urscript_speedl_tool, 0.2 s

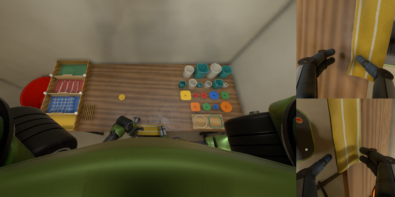R 96 957 91, -17 71 68, 0 -69 72, 66, tips 0 -42 145, 12 41 147, -12 41 147. L -79 931 150, 27 86 43, -1 45 -89, 50, tips 0 34 145, 12 -33 146, -12 -33 146. Base. Head 0 69. Camera 964, 0 93 36, 100 0 0

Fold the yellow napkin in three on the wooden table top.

speedl(in_tool([0.000, 0.009, 0.009, -0.03, 0.00, -0.01]), a=5) # right
rq_move(122) # right
set_thumb([0.000, 0.000, 0.000]) # right
set_index([0.000, 0.000, 0.000]) # right
set_middle([0.000, 0.000, 0.000]) # right
speedl(in_tool([0.000, 0.000, 0.000, 0.00, 0.00, 0.00]), a=5) # left
rq_move(149) # left
set_thumb([0.000, 0.000, 0.000]) # left
set_index([0.000, 0.000, 0.000]) # left
set_middle([0.000, 0.000, 0.000]) # left
set_base([0.000, 0.000, 0.00])
set_head([0.00, 0.00])
